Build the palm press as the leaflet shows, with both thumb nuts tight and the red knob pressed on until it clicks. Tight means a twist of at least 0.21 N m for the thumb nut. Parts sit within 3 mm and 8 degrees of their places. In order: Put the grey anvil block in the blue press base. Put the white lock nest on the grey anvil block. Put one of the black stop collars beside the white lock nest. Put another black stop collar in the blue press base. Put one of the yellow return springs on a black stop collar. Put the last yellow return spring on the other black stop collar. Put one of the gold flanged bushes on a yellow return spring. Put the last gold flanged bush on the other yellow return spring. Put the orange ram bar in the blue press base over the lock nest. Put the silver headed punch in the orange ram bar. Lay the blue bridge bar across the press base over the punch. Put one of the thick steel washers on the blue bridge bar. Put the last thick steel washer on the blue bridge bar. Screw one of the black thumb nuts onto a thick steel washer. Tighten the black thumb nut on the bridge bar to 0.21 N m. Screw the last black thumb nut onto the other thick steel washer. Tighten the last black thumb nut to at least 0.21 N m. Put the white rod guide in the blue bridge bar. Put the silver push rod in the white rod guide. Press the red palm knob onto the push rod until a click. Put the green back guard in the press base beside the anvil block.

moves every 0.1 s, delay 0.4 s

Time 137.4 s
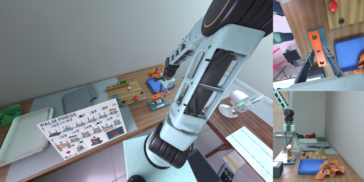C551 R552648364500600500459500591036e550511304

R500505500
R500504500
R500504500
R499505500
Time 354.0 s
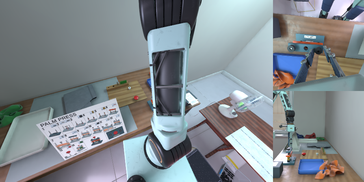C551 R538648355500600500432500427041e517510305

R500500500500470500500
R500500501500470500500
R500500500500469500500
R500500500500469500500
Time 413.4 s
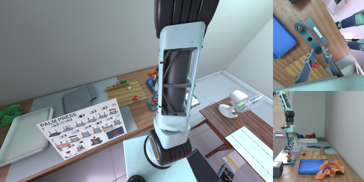C551 R540649354498600500496500400026e522509305

R500500500500516500500
R500500500500513500500
R500500500500511500500
R500500500500511500500
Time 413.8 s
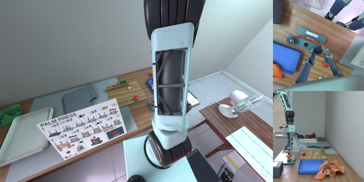C551 R539649354498600500452499412029e518510306

R500500500500512500500
R500500500500512500500
R500500500499511500500
R500501500499517500500
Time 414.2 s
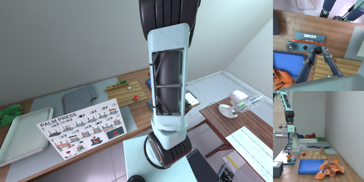C551 R538649355498600501431499428027e517510306

R500501500500528500500
R500500500500535500500
R500500500499531500500
R500500500499522500500
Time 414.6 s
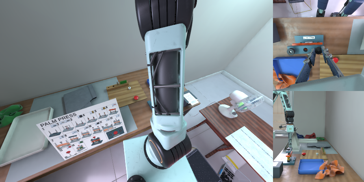C551 R538649355498600501420499441027e515511306

R500500500500515500500
R500500500500512500500
R500500500500512500500
R500500500500512500500
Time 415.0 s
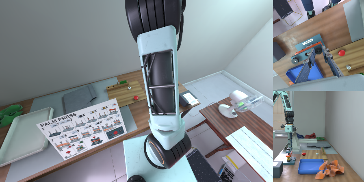C551 R538649356499600501402499480029e511512307

R500500500500512500500
R500500500500512500500
R500500501500512500500
R500500501499517500500
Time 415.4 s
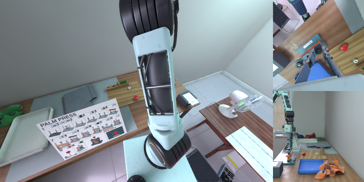C551 R538649357499600501400499501027e509513307

R500500500499527500500
R500500499500535500500
R500500499500530500500
R500500500500515500500
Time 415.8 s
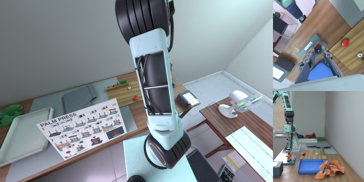C551 R538649357499600501402499518027e507514307

hold
R500500500500501500500
hold
hold
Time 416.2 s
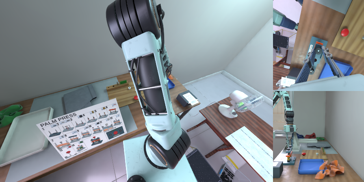C551 R538649358499600501416499553029e502516308

R500500500500500500515
R500500500500500500513
hold
hold
hold
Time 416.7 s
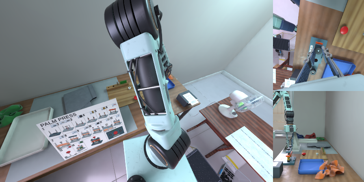C551 R538649358499600500420499560028e502516308

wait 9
R500500500500494500500
R500500500500482500500
R500500500500473500500
R500500500501470500500
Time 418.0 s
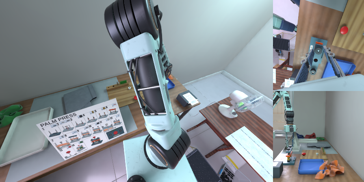C551 R538649358499600500420499560041e502516308

R500500501501469500500
R501500500500469500500
R500500501500469500500
R500500500500469500500
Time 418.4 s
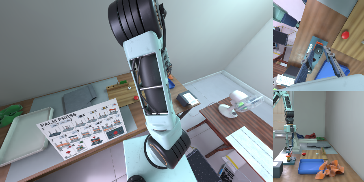C551 R538649358499600500411499545041e504515308

R500500499501470500500
R500499500501470500500
R500499500500470500500
R500500500500470500500
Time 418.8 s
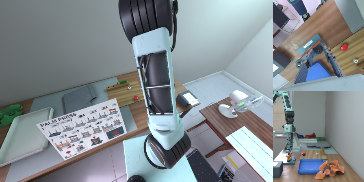C551 R538649357499600500400499494041e509513307

R500500500500469500500
R500500500500469500500
R500500500501470500500
R500500500501470500500
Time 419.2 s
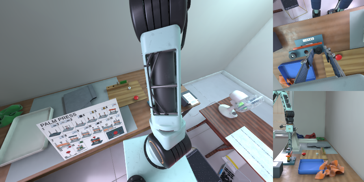C551 R538649355499600500413499450041e514511306

R500500500500470500500
R500500501500470500500
R500500500500470500500
R500500500500470500500
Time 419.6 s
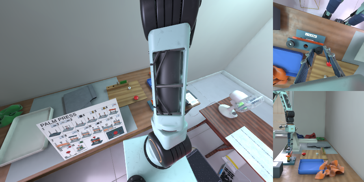C551 R538649354499600500446500416041e518510306

R500500500500469500500
R500500500500470500500
R500500499501470501500
R500500499501470501500
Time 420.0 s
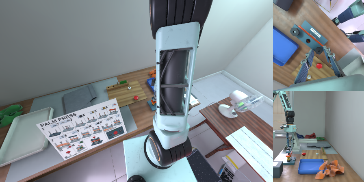C551 R539649354499600500488500401041e521509305

R500500500500470500500
R500500500500470499500
R500500500500469500500
R500500500500476500500
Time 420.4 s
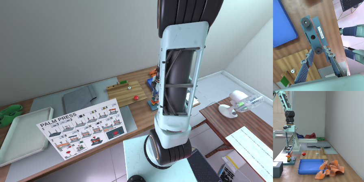C551 R541649354498600500535501406041e525509305

R500500500500488500500
hold
R500500500
R500500500500500500500
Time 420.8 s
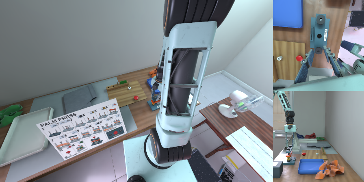C551 R542649354499600500569501427041e528508304

hold
R500500500
hold
hold
R500500500500500500460
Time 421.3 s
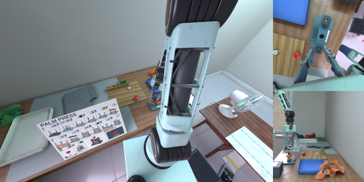C551 R542649354499600500580501440041e529508304

hold
hold
hold
hold
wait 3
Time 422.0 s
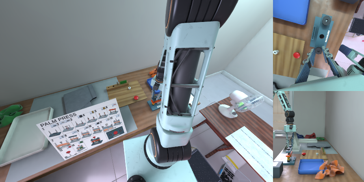C551 R542649354499600500580501440030e529508304

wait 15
R500500500500508500500
R500500500500523500500
R500500500500535500500
R499500500499539500500
R500500500499540500500
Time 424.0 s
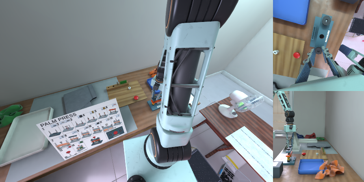C551 R542649354499600500580501440028e529508304

R500500500500493500500
hold
hold
R501500500500500500500
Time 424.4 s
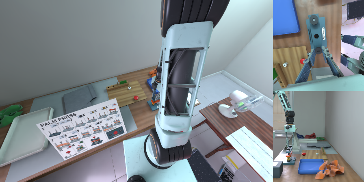C551 R541649354499600499546500411028e525509305

hold
R500500500500500500514
hold
hold
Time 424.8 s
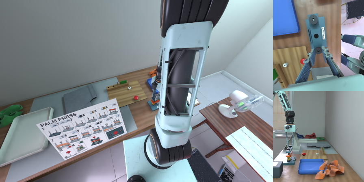C551 R541649354499600500551500414027e526509305

hold
hold
hold
hold
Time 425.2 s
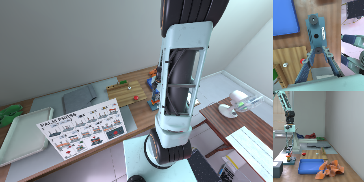C551 R541649354499600499551500414038e526509305

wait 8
R500500500500499500500
R500500500500498500500
hold
R501500500
hold
hold
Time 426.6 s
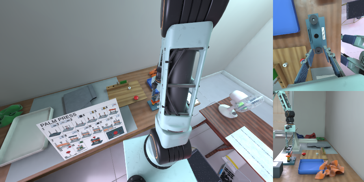C551 R541649354499600499552500415041e526509305

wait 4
R500500501500500500460
hold
R500500500
hold
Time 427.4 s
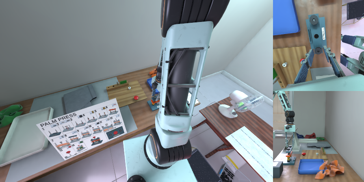C551 R541649354499600499553500415041e526509305

hold
hold
hold
hold
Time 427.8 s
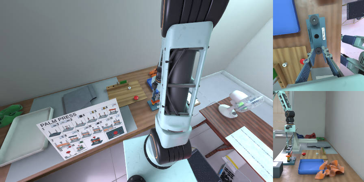C551 R541649354499600499553500415027e526509305

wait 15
R500500500500503500500
R500500500500507500500
R500500500500510500500
R500500500500510500500
R500500500500508500500
R500500500500506500500
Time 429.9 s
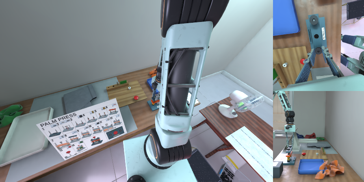C551 R541649354499600500551500414027e526509305

R500500500500505500500
R500500500500504500500
R500500500500504500500
R500500500500504500500
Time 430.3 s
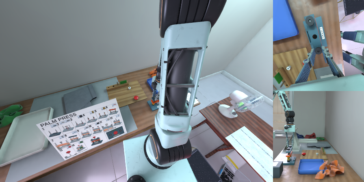C551 R541649354499600500541500409028e525509305

R500500500500504500500
R500500500500505500500
R500500500500499500500
hold
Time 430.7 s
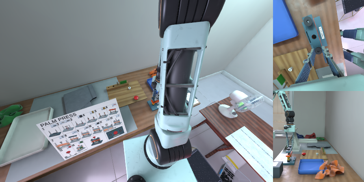C551 R541649354499600500536500407028e525509305

hold
hold
hold
R500500500500500500515
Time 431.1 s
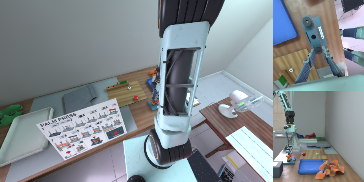C551 R541649354499600500534500406028e525509305

R500500500500500500513
hold
hold
hold
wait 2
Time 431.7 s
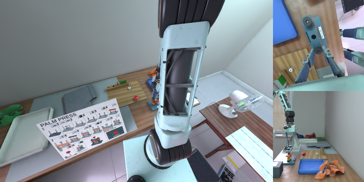C551 R540649354499600500535500406037e525509305

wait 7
R500500500500497500500
R500500500500490500500
R500500500500486500500
R500500500500488500500
hold
hold
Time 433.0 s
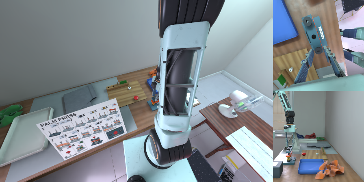C551 R541649354499600500536500407041e525509305

hold
hold
hold
hold
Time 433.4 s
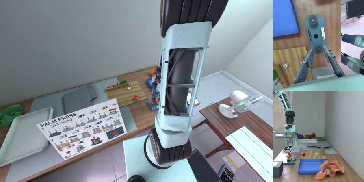C551 R541649354499600499550500413041e526509305

hold
R500500500500500500460
hold
hold
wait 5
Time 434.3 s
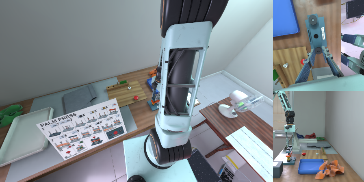C551 R541649354499600499550500413028e526509305

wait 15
R500500500500502500500
R500500500500507500500
R500500500500511500500
R500500500500510500500
R500500500500507500500
R500500500500505500500
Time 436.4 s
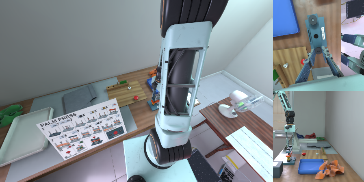C551 R541649354499600499550500413027e526509305

R500500500500505500500
R500500500500505500500
R501500500500504500500
R501500500500504500500
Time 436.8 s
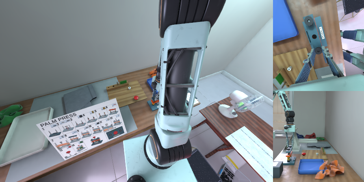C551 R541649354499600500538500408028e525509305

R501500500500505500500
R500500500500505500500
R500500500500506500500
R500500500500508500500
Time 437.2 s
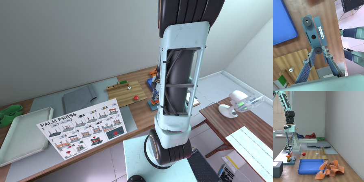C551 R541649354499600500533500406028e525509305

R500500500500510500500
R500500500500511500500
R500500500500511500500
R500500500500511500500
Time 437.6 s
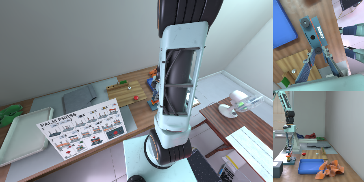C551 R540649354498600500526500403028e524509305

R500500500500496500500
hold
hold
hold
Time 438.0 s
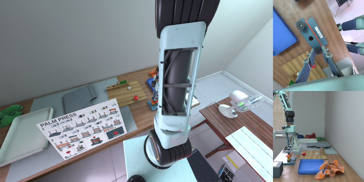C551 R540649354498600500510500401028e523509305

hold
R500500500500499500514
R500500500500499500513
hold
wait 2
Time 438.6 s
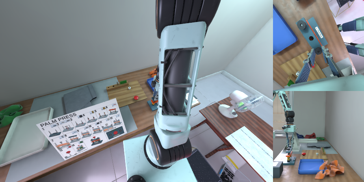C551 R540649354498600500515500401028e524509305

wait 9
R500496500
R500491500
R500482500
R498474501
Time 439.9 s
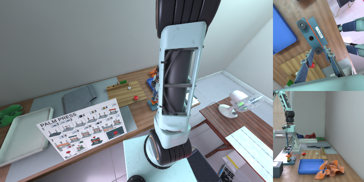C551 R540649354498600500516500401041e524509305

R488470510500499500500
R478473518500498500500
R469485527499497500500
R465499531499497500500
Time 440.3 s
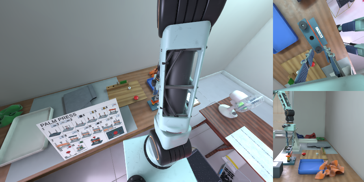C551 R540645354498600500516500401041e524508302

R464506533500497500500
R463507532501497500500
R462507532501496500500
R464507531500496500503
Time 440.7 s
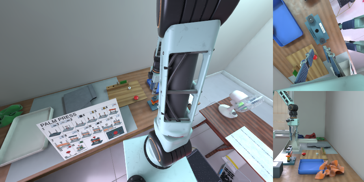C551 R532634361498600500518500402041e522506298

R463507532500496500500
R462507532501496500497
R462507532501495501500
R462508532501495501495
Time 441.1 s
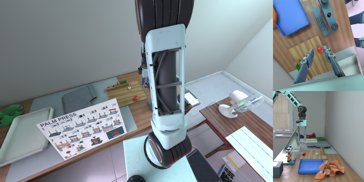C551 R516637375499600499523500403041e514512308

R465516530501496500500
R468524526501496500500
R477533520501496500500
R486537513501497501500
